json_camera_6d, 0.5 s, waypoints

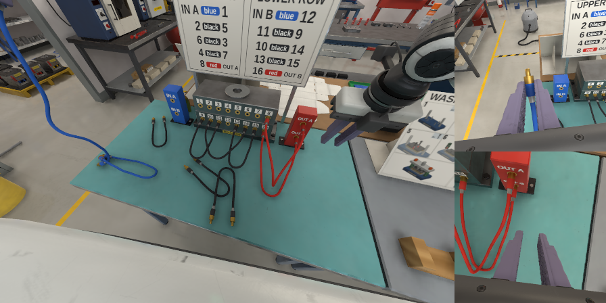R 297 -34 430, 8 37 92, 96 22 -17, 25. L -403 -270 261, 16 -34 93, 98 15 -12, 15. Base. Head 10 52. Camera 1366, 0 -62 -79
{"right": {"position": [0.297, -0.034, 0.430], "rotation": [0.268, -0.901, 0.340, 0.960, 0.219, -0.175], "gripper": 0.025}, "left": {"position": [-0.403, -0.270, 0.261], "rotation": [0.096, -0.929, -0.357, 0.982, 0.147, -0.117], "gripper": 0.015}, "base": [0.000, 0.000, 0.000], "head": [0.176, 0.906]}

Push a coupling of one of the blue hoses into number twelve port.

{"right": {"position": [0.297, -0.034, 0.430], "rotation": [0.270, -0.901, 0.339, 0.960, 0.224, -0.169], "gripper": 0.025}, "left": {"position": [-0.408, -0.295, 0.226], "rotation": [0.152, -0.882, -0.445, 0.941, 0.267, -0.208], "gripper": 0.000}, "base": [0.000, 0.000, 0.000], "head": [0.175, 0.905]}
